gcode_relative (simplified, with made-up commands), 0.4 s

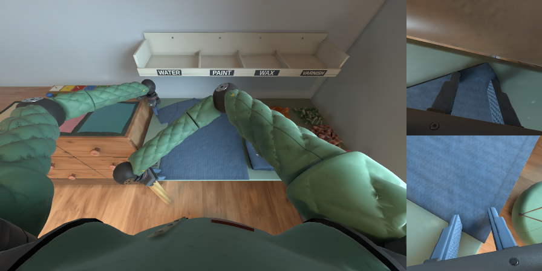R 418 233 779, 32 -39 -87, -77 -64 0, 38. L 912 356 777, 0 0 -100, 100 0 0, 40. Base. Head 0 52. Camera 140 7 1481, 61 0 -79, 0 -100 0

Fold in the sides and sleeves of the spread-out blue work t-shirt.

T1 G91 G1 X0.0 Y0.4 Z-3.1
T2 G91 G1 X0.0 Y0.6 Z-3.9
